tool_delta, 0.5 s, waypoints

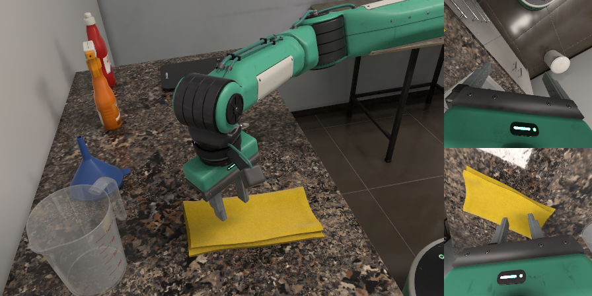R -20 453 437, 9 99 9, -76 12 -64, 40. L 399 261 223, 0 100 0, 82 0 -58, 110. Camera 532, -5 61 79, 100 8 0

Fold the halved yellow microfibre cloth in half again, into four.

R436553507499508563502 L500500500500500500500
